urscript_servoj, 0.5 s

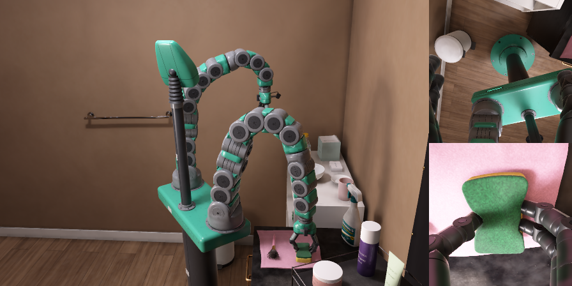R joints 51 6 -3 36 20 6 -33, 275 -495 37, 0 0 -100, 82 -58 0, 38, tips 0 -28 146, 12 27 147, -12 27 147. L joints -19 2 -4 16 9 36 92, 436 19 455, 0 0 -100, -35 -94 0, 126, tips 0 75 145, 12 -74 147, -12 -74 147. Camera -627 -1498 1095, 41 83 -38, 88 -47 -6
servoj([0.8964, 0.1042, -0.0580, 0.6281, 0.3478, 0.1105, -0.5759]) # right
rq_move(177) # right
set_thumb([0.000, -0.028, 0.146]) # right
set_index([0.012, 0.027, 0.147]) # right
set_middle([-0.012, 0.027, 0.147]) # right
servoj([-0.3285, 0.0404, -0.0736, 0.2864, 0.1531, 0.6231, 1.6090]) # left
rq_move(0) # left
set_thumb([0.000, 0.075, 0.145]) # left
set_index([0.012, -0.074, 0.147]) # left
set_middle([-0.012, -0.074, 0.147]) # left

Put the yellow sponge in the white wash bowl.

servoj([0.8869, 0.0618, -0.0773, 0.6128, 0.3108, 0.1735, -0.5980]) # right
rq_move(204) # right
set_thumb([0.000, -0.025, 0.145]) # right
set_index([0.012, 0.023, 0.147]) # right
set_middle([-0.012, 0.023, 0.146]) # right
servoj([-0.3491, 0.0391, -0.0601, 0.2944, 0.0996, 0.6171, 1.4396]) # left
rq_move(50) # left
set_thumb([0.000, 0.059, 0.146]) # left
set_index([0.012, -0.057, 0.147]) # left
set_middle([-0.012, -0.057, 0.147]) # left
